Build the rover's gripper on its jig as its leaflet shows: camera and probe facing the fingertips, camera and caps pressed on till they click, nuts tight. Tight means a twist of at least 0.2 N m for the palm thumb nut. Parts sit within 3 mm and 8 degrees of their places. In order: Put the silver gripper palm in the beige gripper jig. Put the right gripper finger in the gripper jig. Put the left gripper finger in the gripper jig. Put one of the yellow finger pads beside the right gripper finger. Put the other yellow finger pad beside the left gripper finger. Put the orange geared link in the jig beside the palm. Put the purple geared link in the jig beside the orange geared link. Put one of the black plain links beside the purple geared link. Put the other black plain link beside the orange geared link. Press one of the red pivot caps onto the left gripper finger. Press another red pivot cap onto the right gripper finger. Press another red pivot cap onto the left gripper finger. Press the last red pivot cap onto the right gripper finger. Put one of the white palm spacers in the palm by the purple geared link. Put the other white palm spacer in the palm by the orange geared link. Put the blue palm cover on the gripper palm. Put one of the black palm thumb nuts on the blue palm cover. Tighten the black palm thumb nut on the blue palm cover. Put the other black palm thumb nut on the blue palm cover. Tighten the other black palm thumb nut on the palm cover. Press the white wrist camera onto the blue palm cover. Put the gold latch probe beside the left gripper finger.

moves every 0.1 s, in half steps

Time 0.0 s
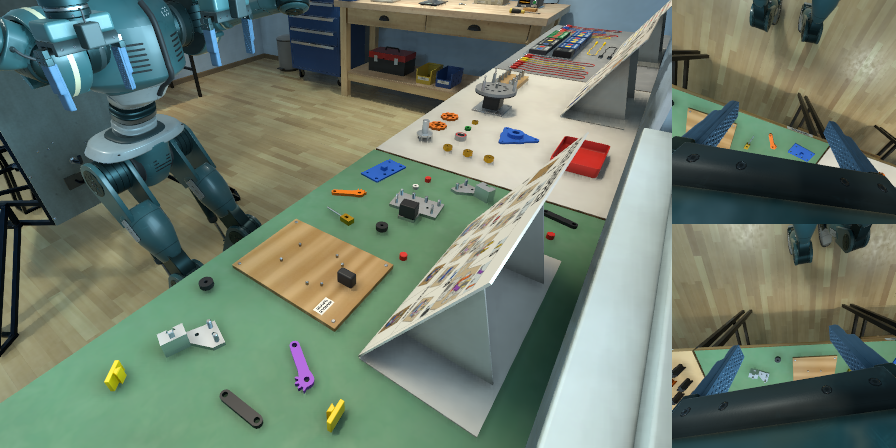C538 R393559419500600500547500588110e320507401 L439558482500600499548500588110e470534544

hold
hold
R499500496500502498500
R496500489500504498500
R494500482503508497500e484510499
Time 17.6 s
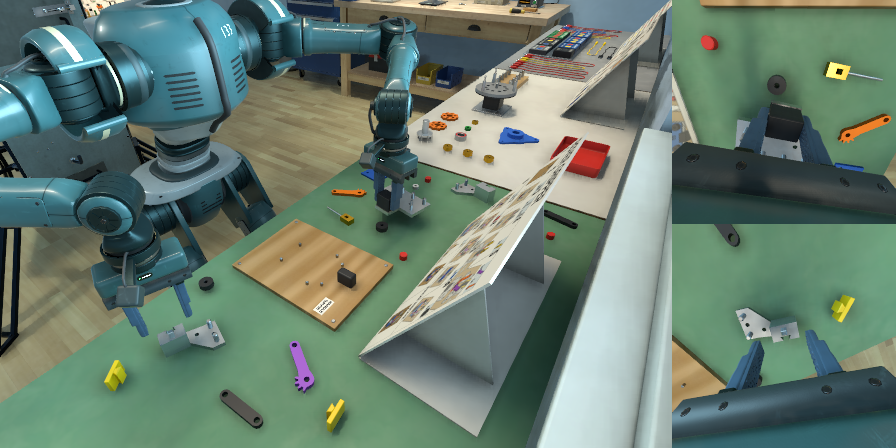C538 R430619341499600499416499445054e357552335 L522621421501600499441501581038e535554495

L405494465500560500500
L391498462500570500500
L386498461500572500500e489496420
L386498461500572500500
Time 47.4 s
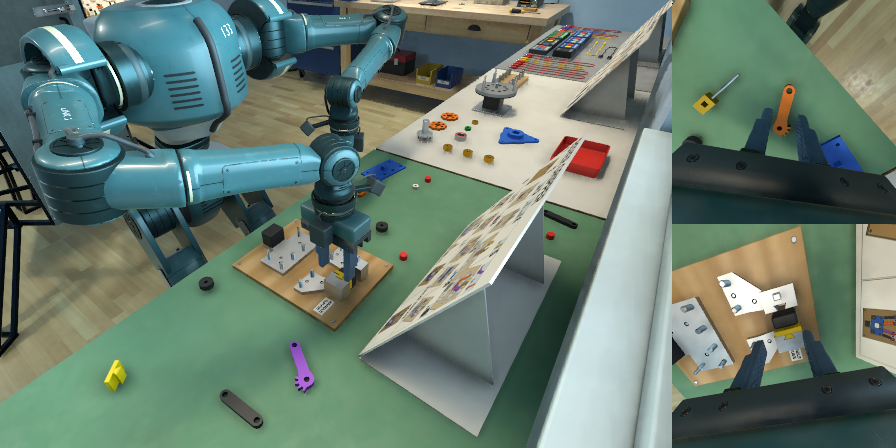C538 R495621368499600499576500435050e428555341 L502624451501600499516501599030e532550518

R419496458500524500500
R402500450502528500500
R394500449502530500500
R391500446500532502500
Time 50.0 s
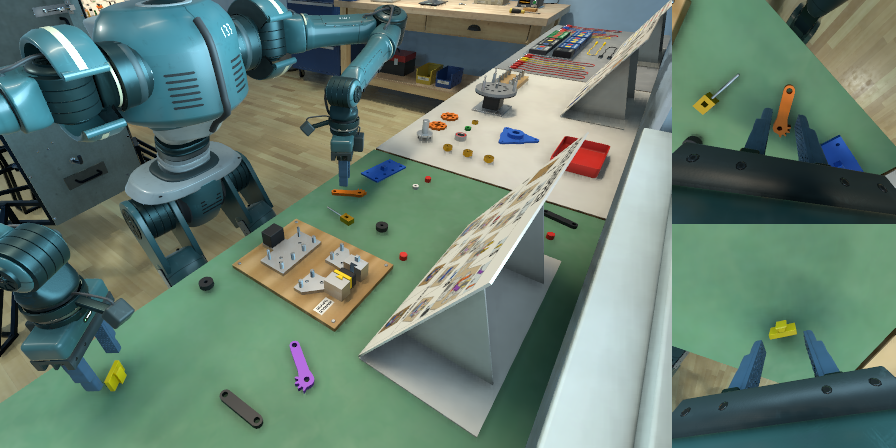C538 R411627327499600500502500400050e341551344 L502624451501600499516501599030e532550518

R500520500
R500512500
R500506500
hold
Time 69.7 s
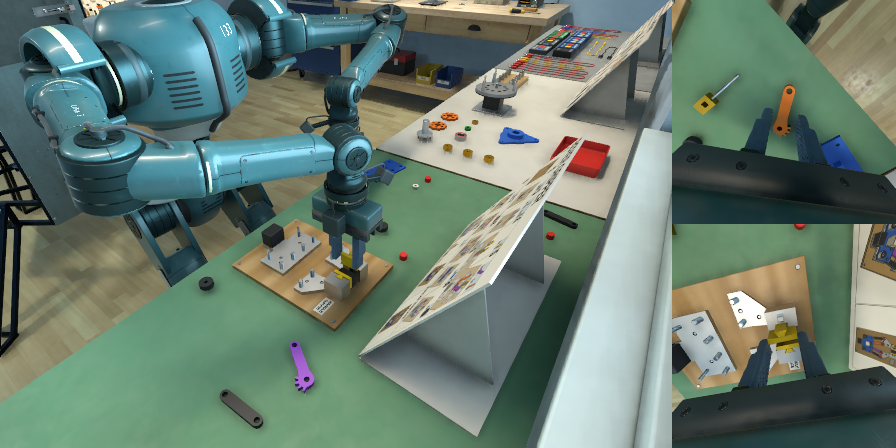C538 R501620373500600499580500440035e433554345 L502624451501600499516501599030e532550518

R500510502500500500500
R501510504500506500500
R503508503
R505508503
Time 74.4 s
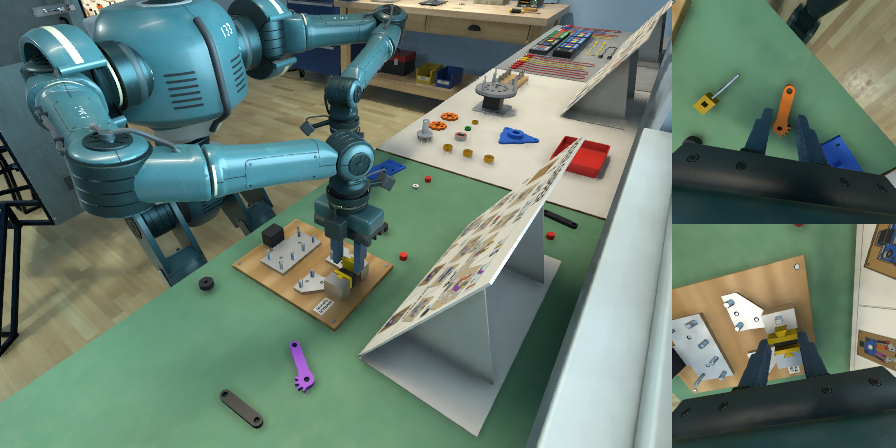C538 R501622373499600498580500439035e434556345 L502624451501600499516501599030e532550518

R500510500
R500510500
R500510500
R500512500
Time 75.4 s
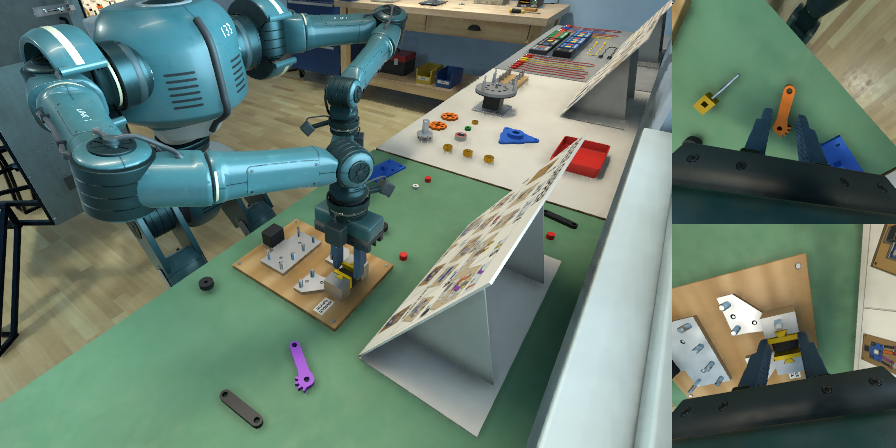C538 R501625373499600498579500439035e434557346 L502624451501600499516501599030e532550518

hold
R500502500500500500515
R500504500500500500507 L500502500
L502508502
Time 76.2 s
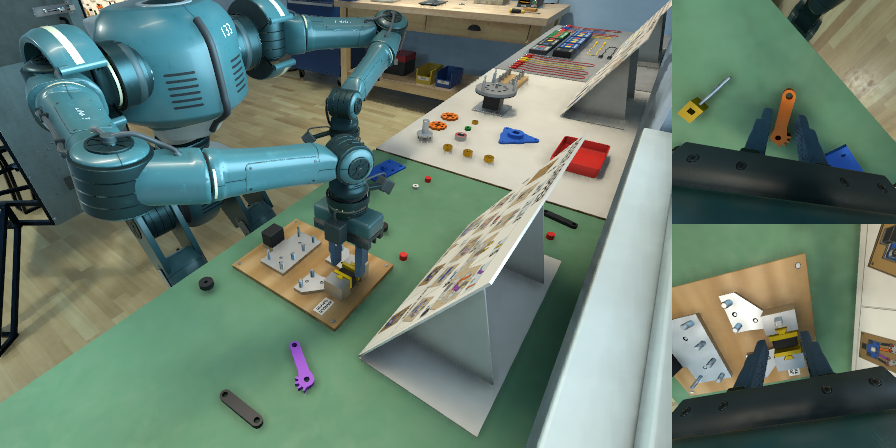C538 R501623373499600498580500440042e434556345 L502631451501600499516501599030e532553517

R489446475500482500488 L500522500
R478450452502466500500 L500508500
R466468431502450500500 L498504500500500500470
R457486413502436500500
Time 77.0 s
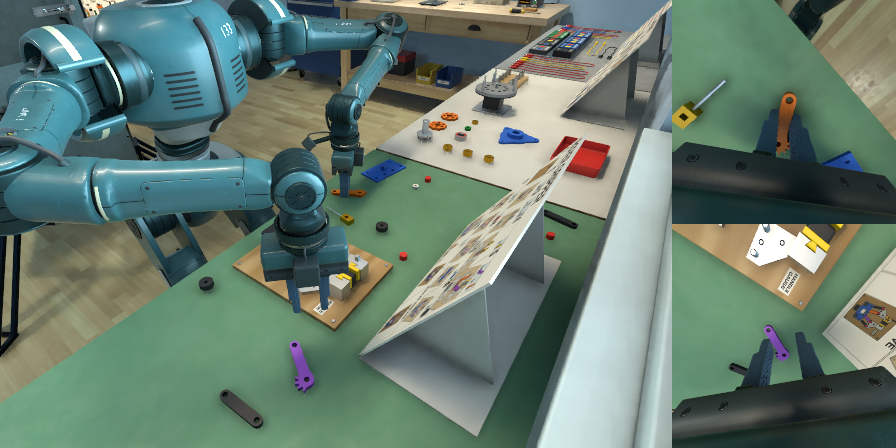C538 R485614340500600500598500518030e412551333 L502633451501600499516501599015e532555516

R468500438500452502500
R481502463500470502500
R490502481500486500500
R497500493
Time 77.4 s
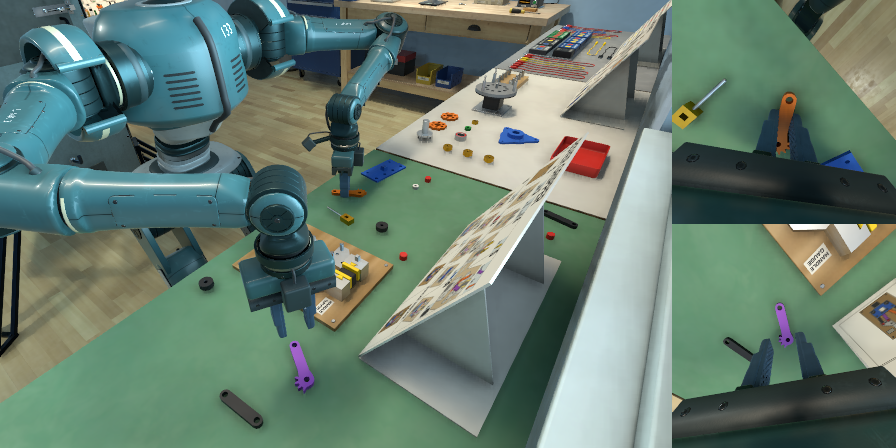C538 R481614333499600500593501536030e407552332 L502633451501600499516501599015e532555516

R500500498
hold
hold
L500490500
L500476500500498500500
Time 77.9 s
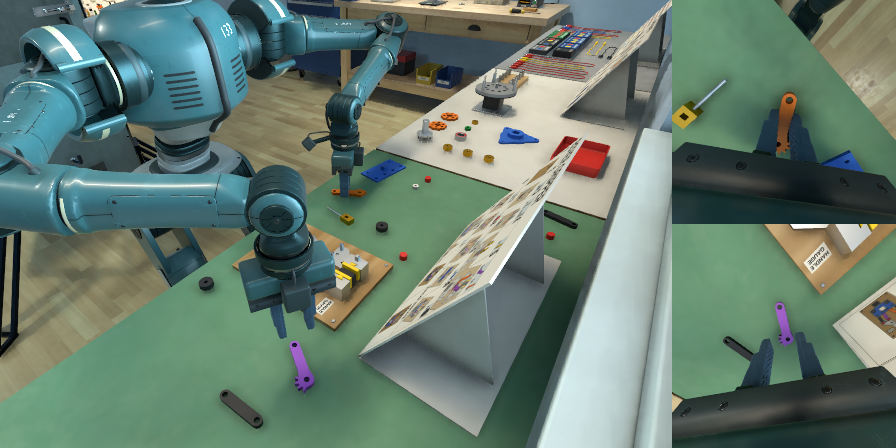C538 R481614333499600500593501536030e407552332 L502633451501600499516501599015e532555517

L497450493500490500500
L496432483500478500500
Re498500500 L491432463500454500500e509468465
L489446447502430500500e513474437
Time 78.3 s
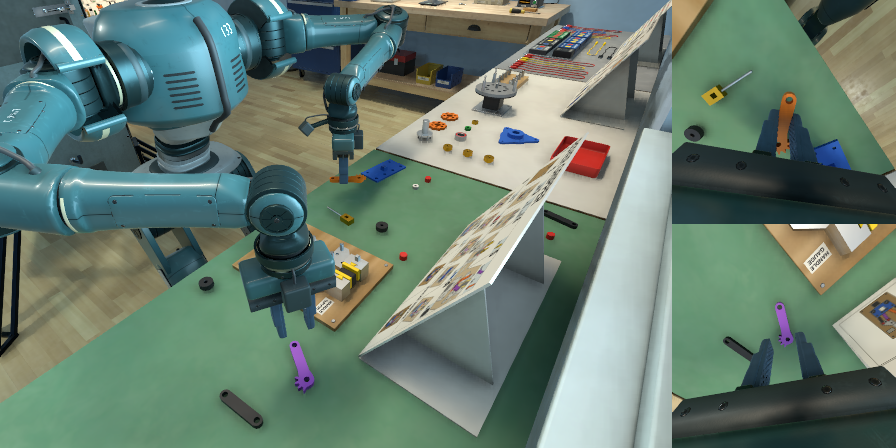C538 R481614333499600500593501536030e407552332 L501620447501600499497501600015e533549514

L486470434502412500500e514490423
Re502494500 L485490427500402500500e510500416
L484500423498396500500e504504413
L482500421498394500500
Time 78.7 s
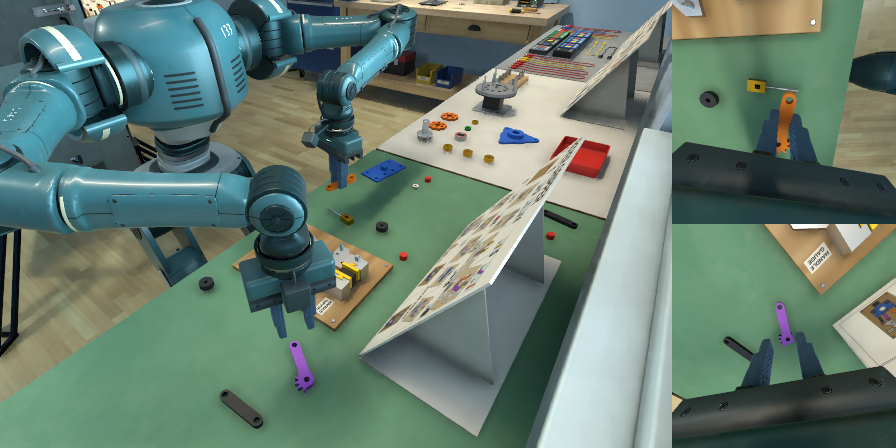C538 R481614333499600500593501536030e407551332 L498616432501600500434501575015e535548496

L482502422500396500500
L484500423500396500500
L484500423498396500500
L482500422498396500500
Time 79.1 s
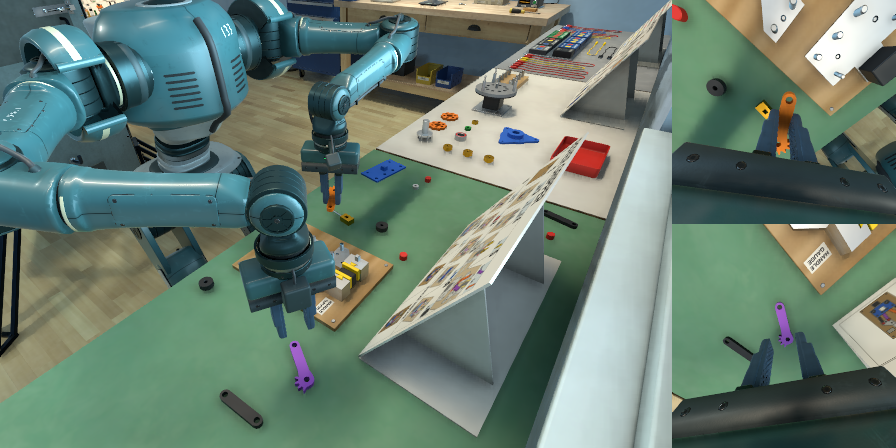C538 R481614333499600500593501536030e407551332 L494616415500600500400500507015e533551479

L482500422498396500500e479500426
Re502502500 L482500422500396500500e476500429
L483500425500398500500
L484502431500406500500
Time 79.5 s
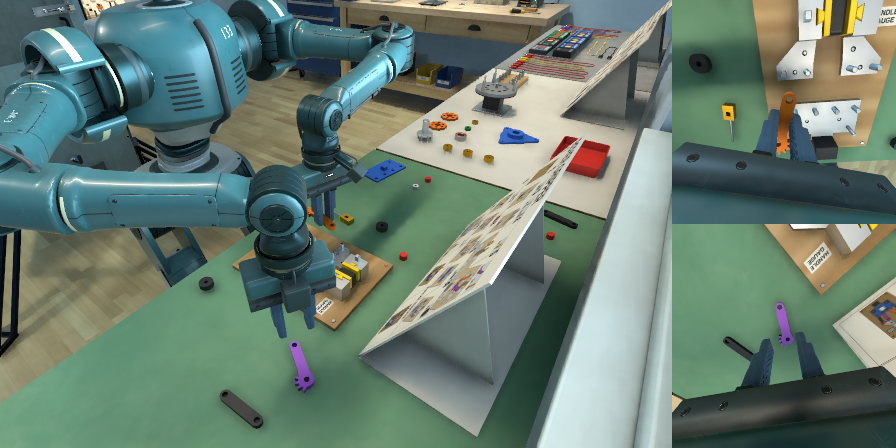C538 R481614333499600500593501536030e407551332 L490616399499600500423500436015e528552463

L487514444498426498500
L492528461498446498500
L496530481500470500500
L500524492500488500500
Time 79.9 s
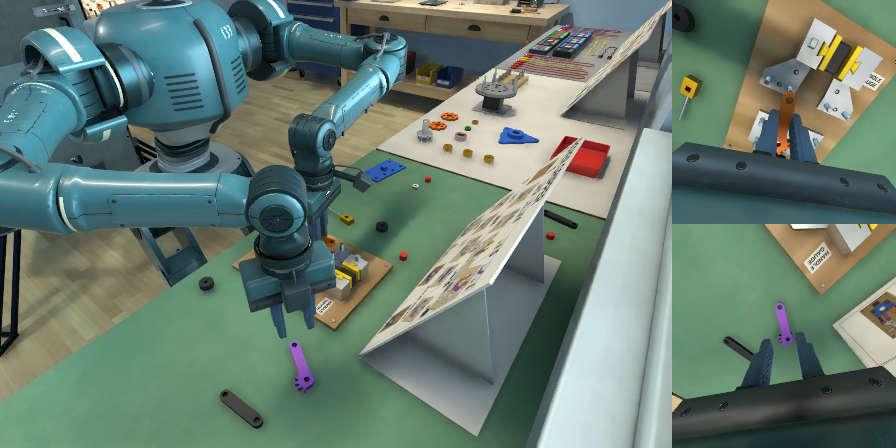C538 R481614333499600500593501536030e407551332 L488621390500600500456500410015e524555456

hold
L500504500
hold
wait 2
L500502500
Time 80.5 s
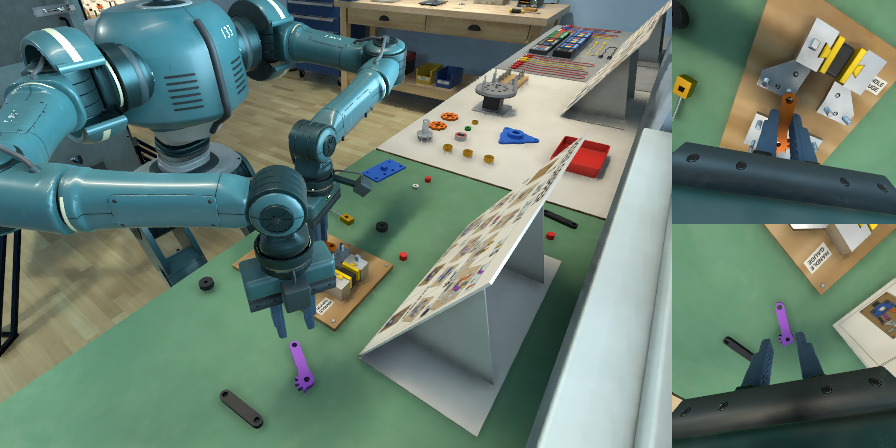C538 R481614333499600500593501536030e407551332 L488623389500600500457500410015e523556455

L500508500500500502500
L500512500
L502512500
L500510500
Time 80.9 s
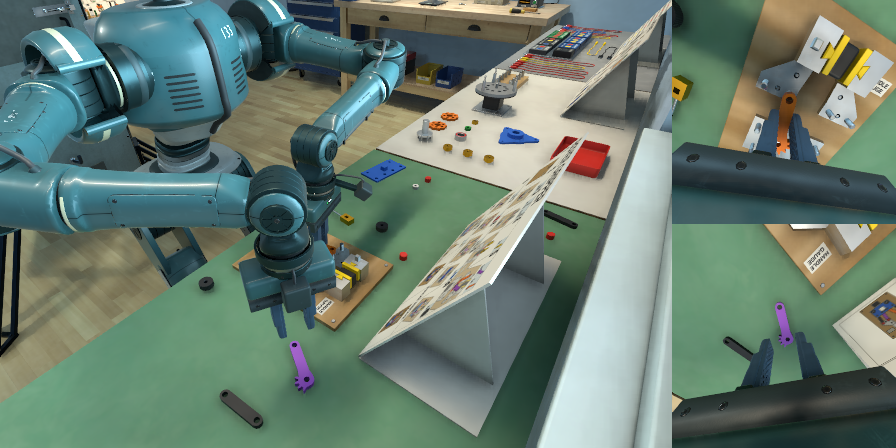C538 R481614333499600500593501536030e407551332 L488625390499600500457499410015e523557456

L500510500
L500510500
L500510500
L500510500
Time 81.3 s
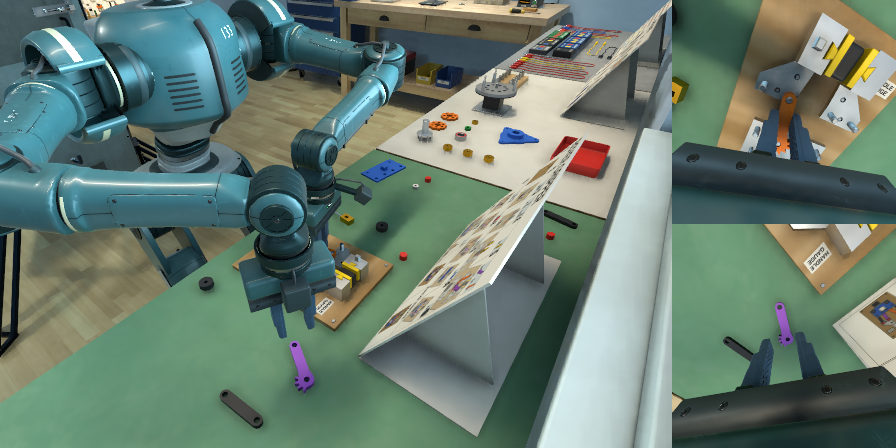C538 R481614333499600500593501536030e407551332 L488627390499600499457499410015e523558455

L500512500
L500512500
L500510500
L500506500
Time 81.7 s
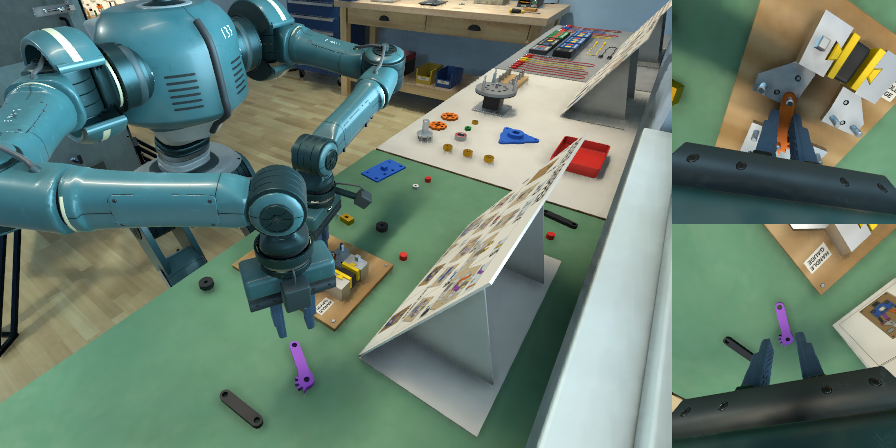C538 R481614333499600500593501536030e407551332 L488629389500600499457499410015e523559455

R500500500 L500506500
hold
hold
L500504500500500500515
R500502500 L500502500500500500505
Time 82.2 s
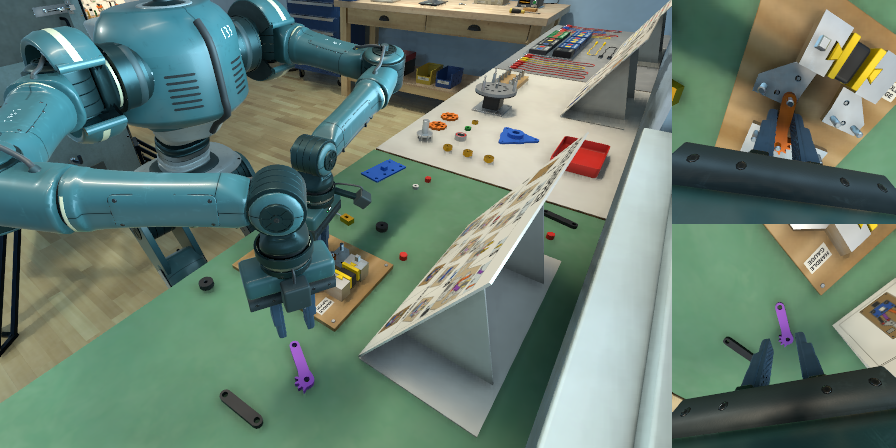C538 R481614333499600500593501536030e407551332 L488629389500600499457500410021e523559455

R500508498 L500500500
R498516498498498500500 L500496500
R498530500 L500488500
R500544500 L503476503
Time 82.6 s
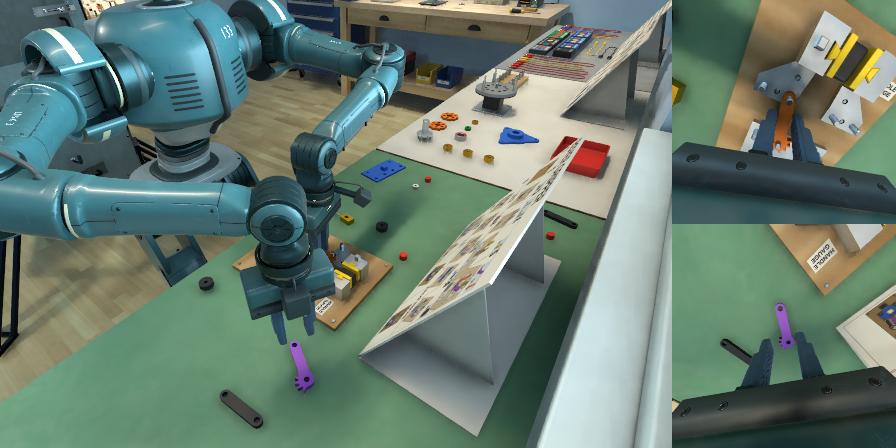C538 R481619333499600499593501537030e407553332 L488627390500600499457499410020e523559455

R500554500 L512452509
R500556500 L524432520
R500554500 L545422540
R500548500 L565426559
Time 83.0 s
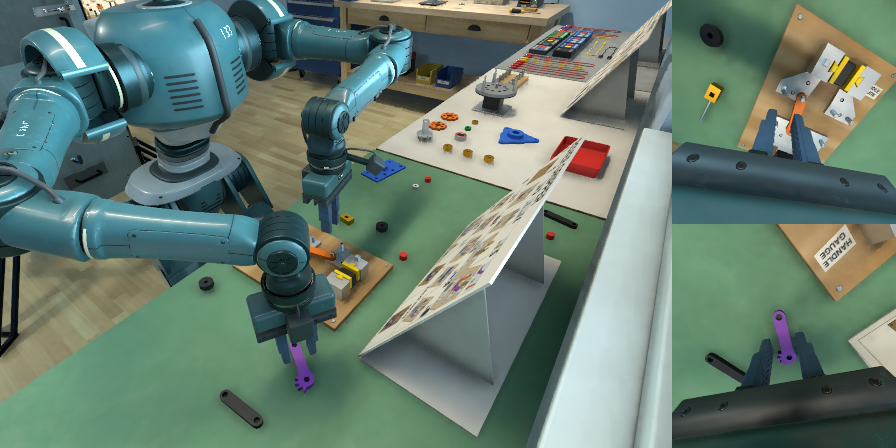C538 R481630333499600499593501537030e408558332 L495613396500600499457499410020e527552462

R500536500 L581448571
R500520500 L586472576
R500510500 L578490568
R500504500500500500470 L562498554
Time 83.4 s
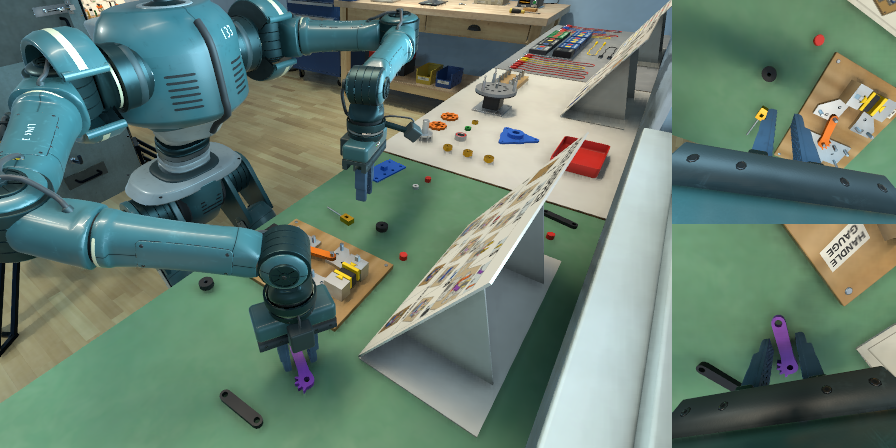C538 R481635333499600499593501537029e409560333 L512607410500600499457499410020e534548482

L538500535
L519500518
L507500506
hold
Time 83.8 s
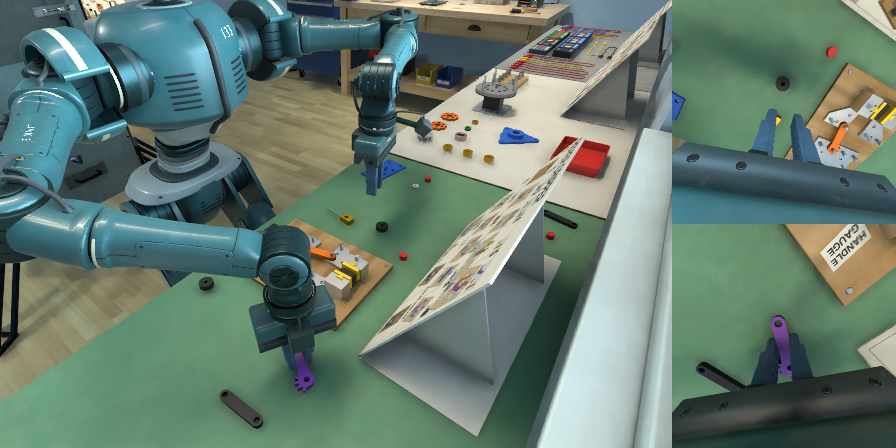C538 R481635333499600499593501537015e409560333 L516607414500600499457499410020e535548488

hold
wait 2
R500490500
R500476500500502500500
R501450506500510500500
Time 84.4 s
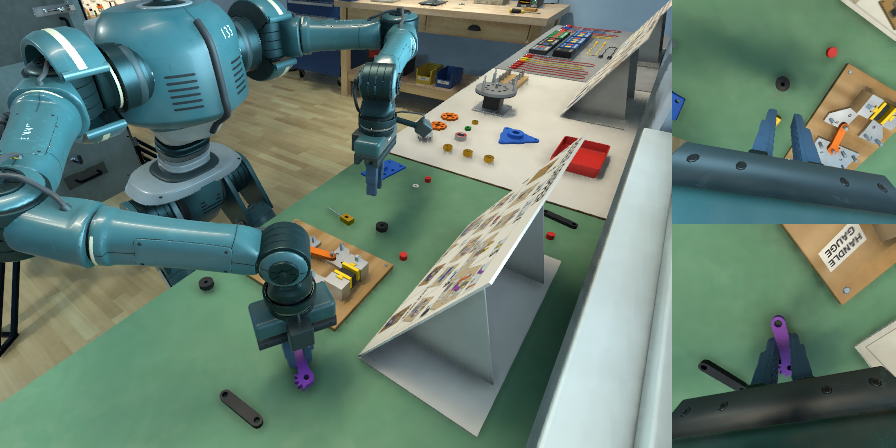C538 R481632333499600499593501537015e408559333 L516607414500600499457500410020e535548487

R499430514500522502500
R500430527500546500500
R500446539500568500500
R497470551502586500500e502482500
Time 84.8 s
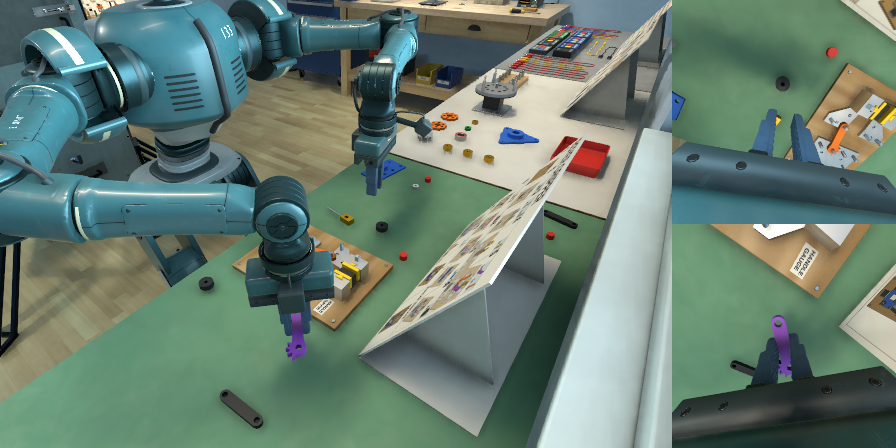C538 R481619338499600499600501505015e407554332 L516607414500600499457500410020e535548487

R498488559502598500500
R499500561500604500500
R499502561500604500500
R500500559500604500500
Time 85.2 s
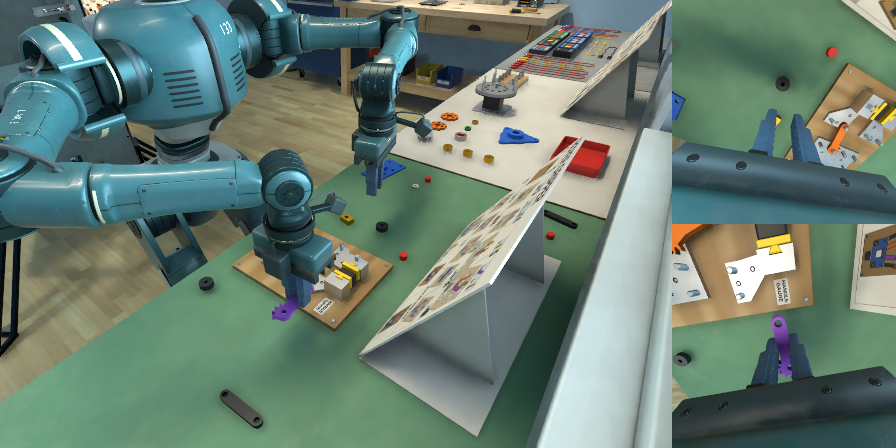C538 R481617351499600499577501437015e409553333 L516608414500600499457500410020e535547487

R497500561500604500500
R497500561500604500500
R498500559500604500500e517500506
R500500559502604500500e525500509
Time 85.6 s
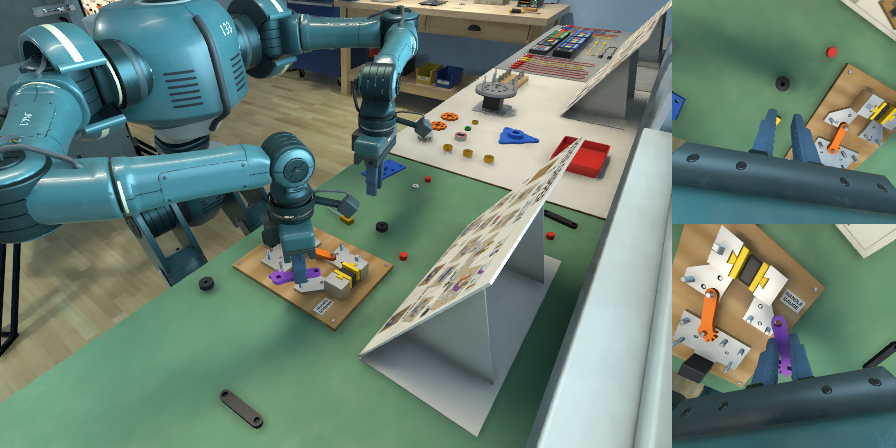C538 R481617364499600500512500401015e413554334 L516608414500600499457500410020e535548487

R500500559500604500500e523504509
R498500559500600500500e526506512
R497504554500594500500e524508511
R499516543500576500500e522508511
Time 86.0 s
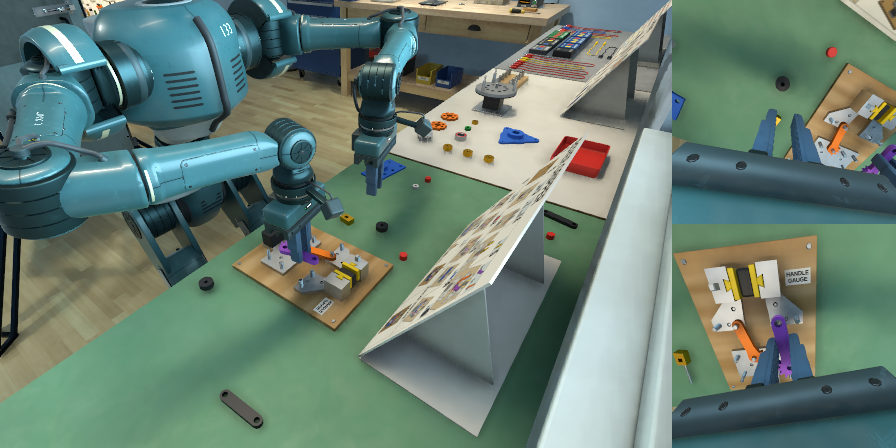C538 R480617376499600500442499418015e418555336 L516607414500600499457500410020e535548487

R500528529500554500500e516518510
R499528516502530500500e509514506
R499522506500512500500e503510503
R500512502
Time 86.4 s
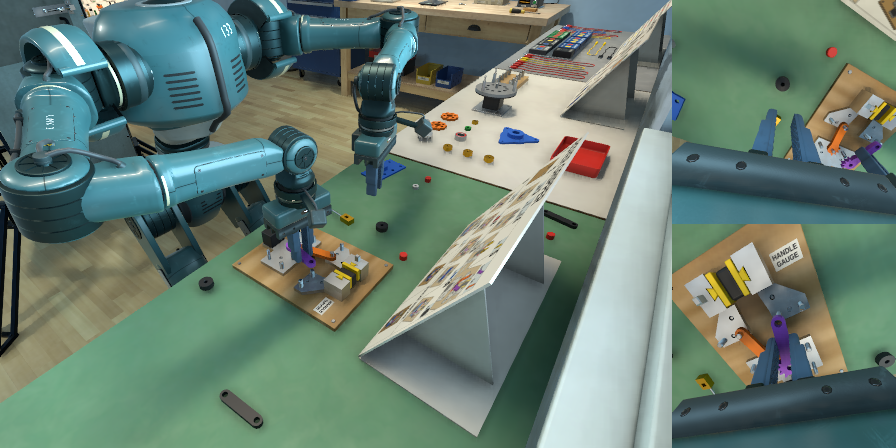C538 R480623380499600500423499436015e420558337 L516607414500600499457500410020e535548487

hold
hold
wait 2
R500502500
R500506500502502500500
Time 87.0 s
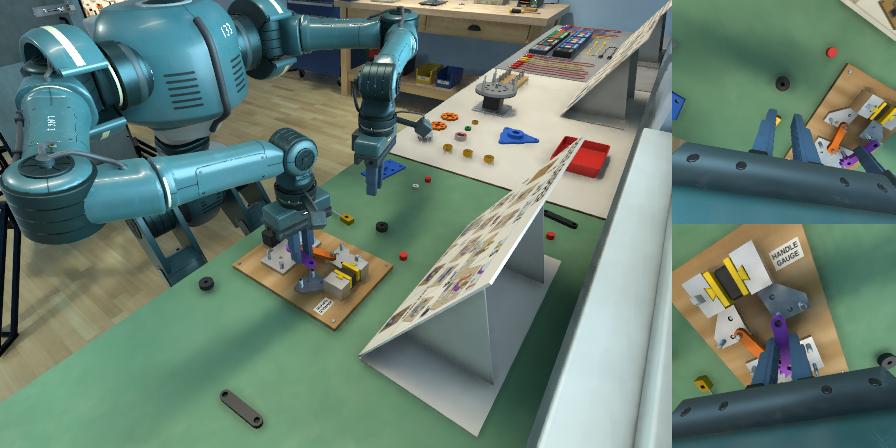C538 R480624381499600500423499436015e420558337 L516607414500600499457500410020e535548487

R500510500
R500512498
R500512498
R500512500
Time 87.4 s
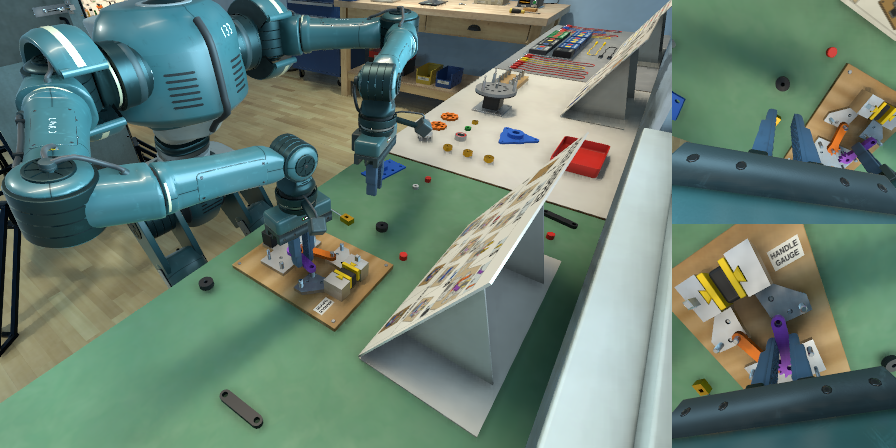C538 R480626380499600500423499437015e420559337 L516607414500600499457500410020e535548487

R500510500
R500510500
R500510500
R500510500
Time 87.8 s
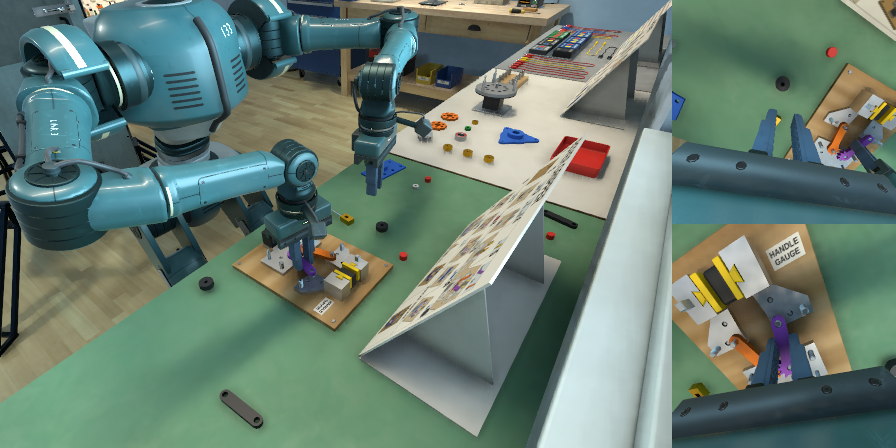C538 R480628380499600500423499437015e420561338 L516607414500600499457500410020e535548487

R502510500
R502512500
R500510500
hold
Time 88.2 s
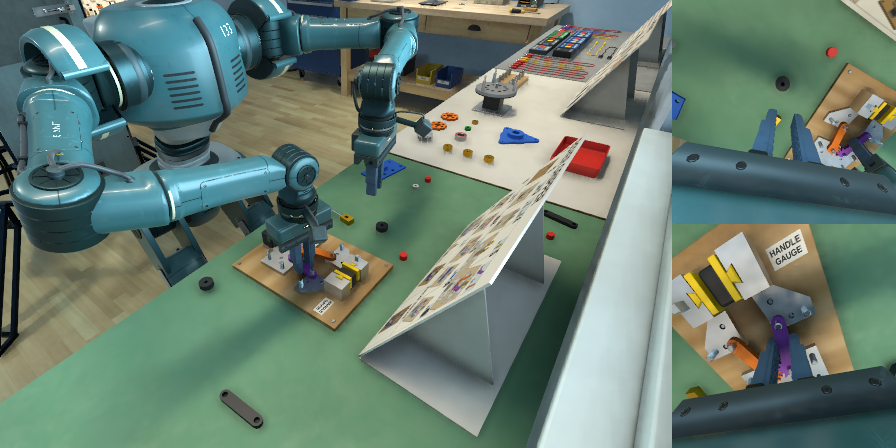C538 R480630381499600500423499437015e420562338 L516607414500600499457500410020e535548487

hold
R500500500500500500500
hold
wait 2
R500502500500500500515
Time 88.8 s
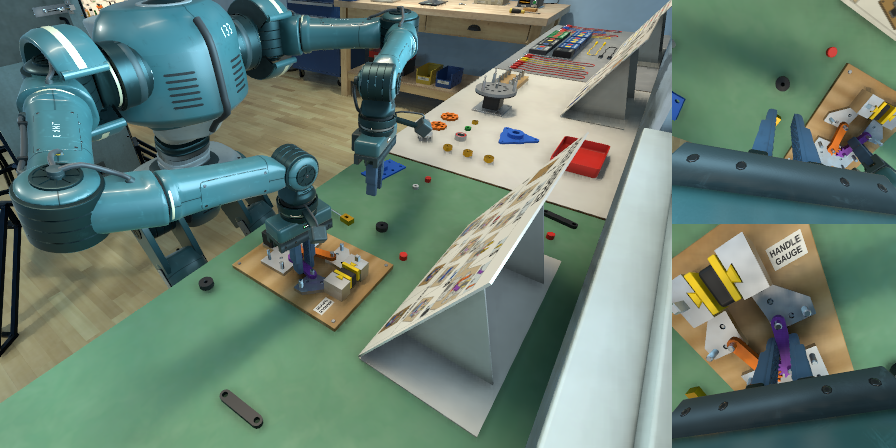C538 R480630381499600500423499437015e420562338 L516607414500600499457500410020e535548487

R500502500500500500505
hold
hold
R500490500
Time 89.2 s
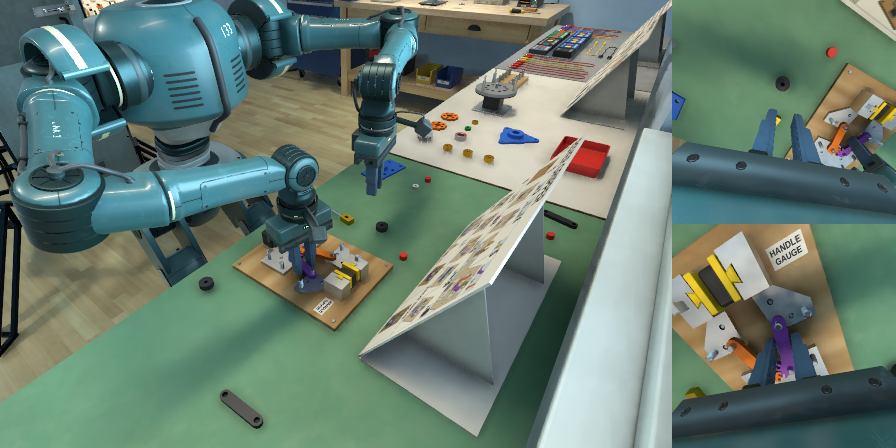C538 R480630381499600500423499437020e420562338 L516607414500600499457500410020e535548487

R498480498
R497466487
R493458474500498500510
R487468448500494500500
